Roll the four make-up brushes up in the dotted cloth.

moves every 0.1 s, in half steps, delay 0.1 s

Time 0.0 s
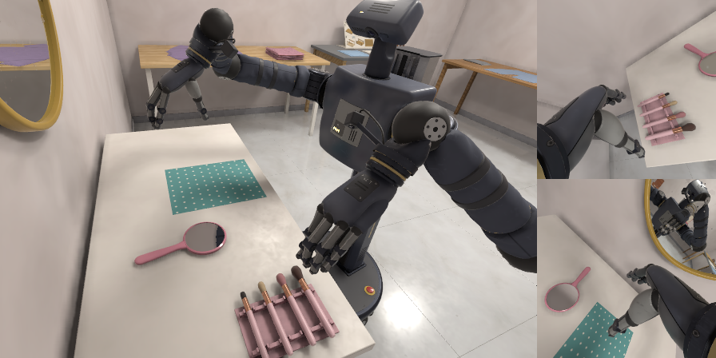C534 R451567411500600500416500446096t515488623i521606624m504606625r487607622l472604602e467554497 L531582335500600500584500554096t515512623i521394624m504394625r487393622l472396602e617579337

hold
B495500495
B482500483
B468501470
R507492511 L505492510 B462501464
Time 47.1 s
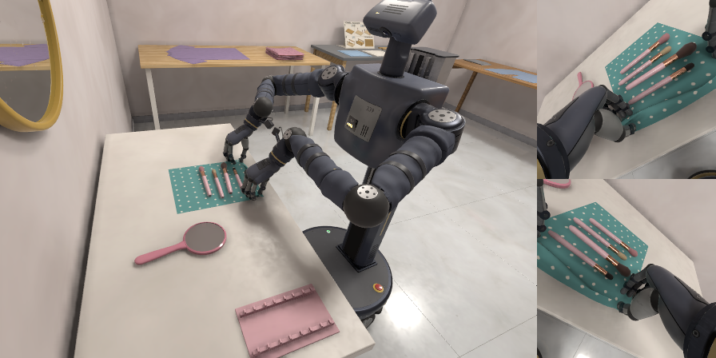C534 R478637485502600495409500459014t515532625i521560625m504562625r488558622l472561609e507593579 L497637437498600505594500534015t515470625i521441626m504438625r488441622l472439609e558591371

Rt500506499i500496500m500495500r500494500l500495500 Lt500493499i500506500m500505500r500505500l500506500
Rt500506499i500495500m500495500r500494500l500495500 Lt500493499i500506500m500505500r500505500l500506500
Rt500505500i500495500m500495500r500494500l500495500 Lt500493499i500506499m500505500r500506500l501506500
Rt500504500i500495500m500496500l500495500 Li500506498m500504500r500506500l501506500
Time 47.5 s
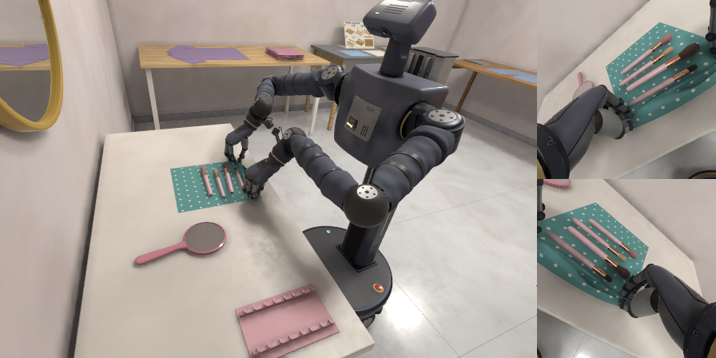C534 R478638485502600495409500459000t515539624i521553626m504555625r487550622l472554609e507593579 L497638437498600505594500534001t515462624i521448626m504445625r488448622l472447610e558591371

Rt500504500i500495499m500496500l501495500 Lt500496500m500504500
Rt500505500i500494499m500496500 Li500505499m500504501
Rt500506500m500496501 Lt499500500i500501500m500504501
Rm500496500 Lt500500499m500505500
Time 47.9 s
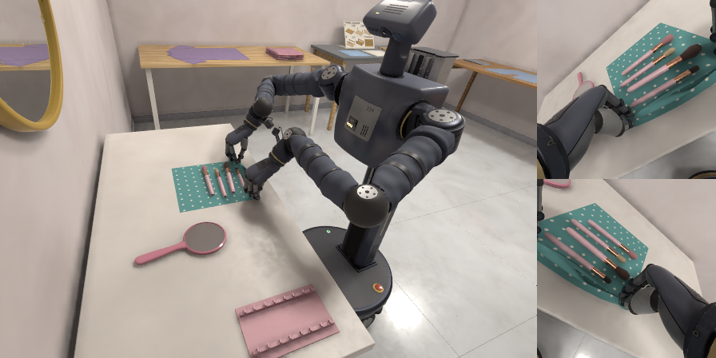C534 R478637485502600495409500459000t515541625i521550625m504551625r488547622l473549609e507593579 L497637437498600505594500534000t515461625i521448626m504449625r488453622l473451610e558591371

Rt500505498i499498499m500500499 Lt500493498i499504498m500500499
Rt501511496i499494498m500499499 Lt501487497i499507498m500500499
Rt501516494i499491497m500497498 Lt501482494i499509496m500501498
Rt502517494i499490496
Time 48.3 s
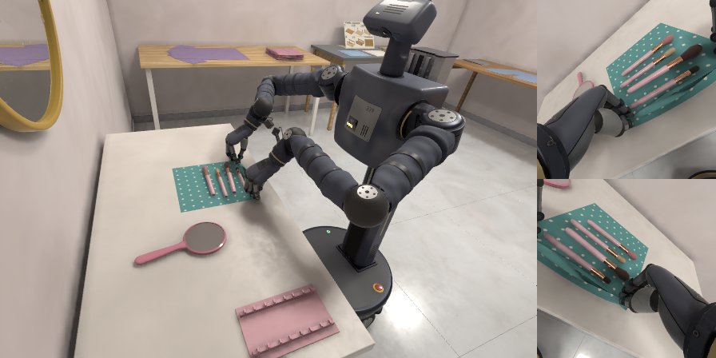C534 R478637485502600495409500459000t515543625i521551626m504550625r488547622l473549609e507593579 L497637437498600505594500534000t515461625i521448626m504450625r488453622l473451610e558591371

Lt502483494i499511496
hold
R499502502 L500502500
R500492500 L502494501e498490499
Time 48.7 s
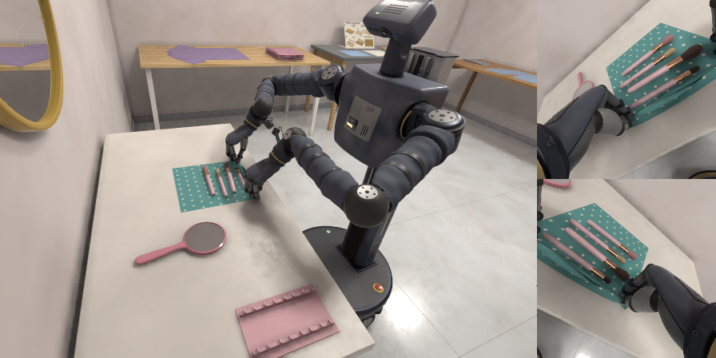C534 R478638485502600495409500459000t514544624i521551626m504549625r488547622l473549609e507593579 L497637437498600505594500534000t515460625i521447626m504450624r488453622l473451610e558591371

R502482501 L504482502e496484498
R503468499 L502468501e496484500
R499462497 L496462500e494480499
R484468492 L483468494
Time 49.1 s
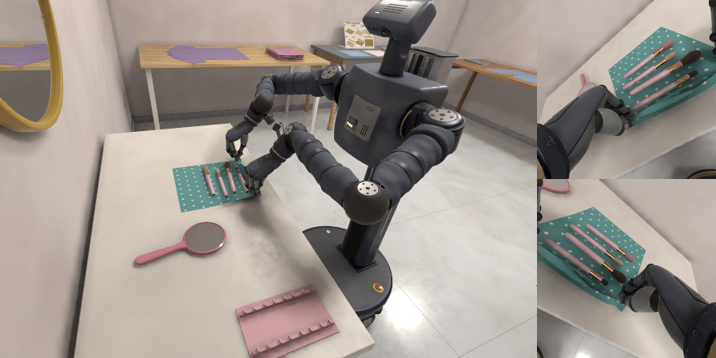C534 R478633485502600495409500459000t514544624i521551626m504549625r488547622l473549609e506591579 L497633438498600505594500534000t515460625i521448626m504450624r488453622l473451610e558589371

R470478487 L470478487
R464484487t501504499i499497499m501500500r500504500l500504500 L464484487
R469486487 L469486487
R481492493t501503499m500501500 L483492494
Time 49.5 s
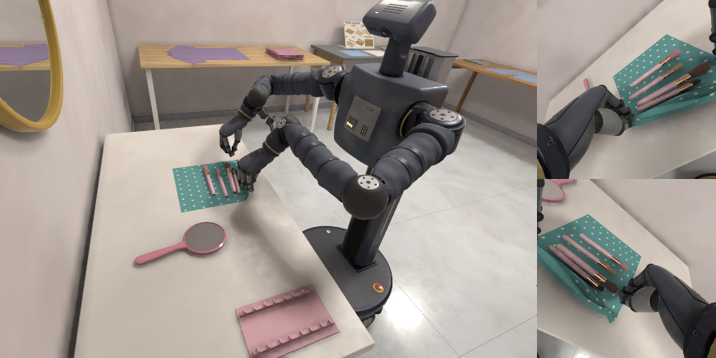C534 R472628482502600496409500459000t514543625i521552626m504550625r488549622l473550609e503591575 L491628435498600505594500534000t515460625i521448626m504450624r488453622l473451610e556585371

Rt501502499i500497499
Rt501501499i500498499
Rt501502499
Rt501503499i500497499m500499500
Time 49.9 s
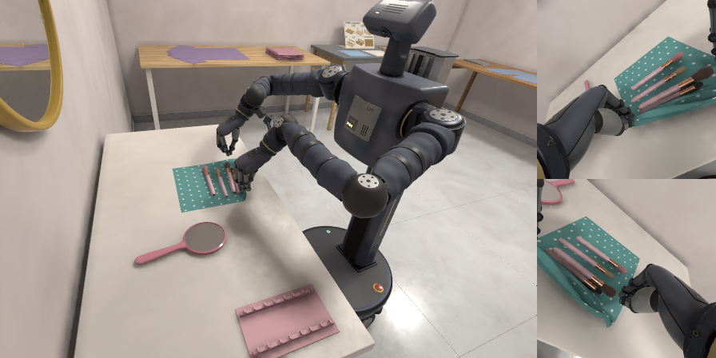C534 R470627482502600495409500459000t514542625i521552626m504550625r488551622l473553609e502591574 L490627435498600505594500534000t515460625i521448626m504450624r488453622l473451610e556585371

Rt501504498
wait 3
Rt500505499
hold
hold
Rt501503499
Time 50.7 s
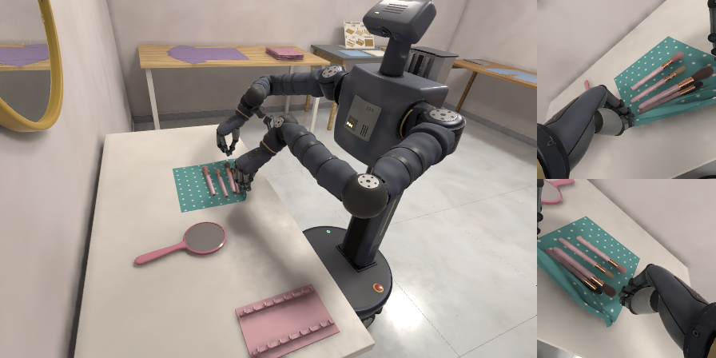C534 R470627482502600495409500459000t514543624i522552626m504550625r488551622l473553609e502591574 L490627435498600505594500534000t515460625i521448626m504450624r488453622l473451610e556585371

hold
hold
hold
hold
hold
hold
hold
hold
hold
Ri500498499
hold
hold
hold
Rt500504498i499497499
hold
hold
hold
hold
hold
hold
hold
hold
hold
hold
hold
hold
hold
Ri500498499
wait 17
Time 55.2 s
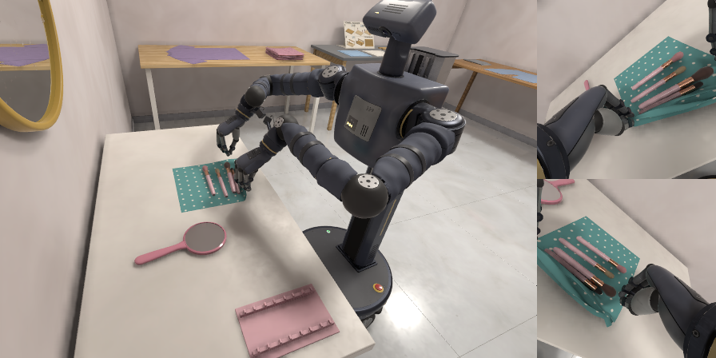C534 R470627482502600495409500459000t514543624i522552625m504550625r488551622l473553609e502591574 L490627435498600505594500534000t515460625i521448626m504450624r488453622l473451610e556585371

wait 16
R502500501
R510500503t500501500i499500500m500502500r500502500l499503500
R518502504t500490501i500509501m500506499r499511500l498509501
R521502506t500480501i500518501m500518501r500515500l500515501
R523502507t500479500i500519500m500520500r500518500l500516500
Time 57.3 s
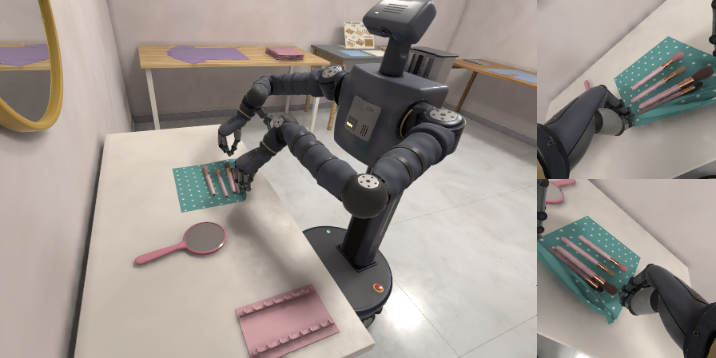C534 R472627482502600495409500459000t514541624i521554626m504552625r487554622l472556610e503591575 L490627435498600505594500534000t515460625i521448626m504450624r488453622l473451610e556585371

R523502507i500514499
R521502506i500506499m500508500r500507500l501507499
R521504506t501498500l501505499
R520508505i499500500
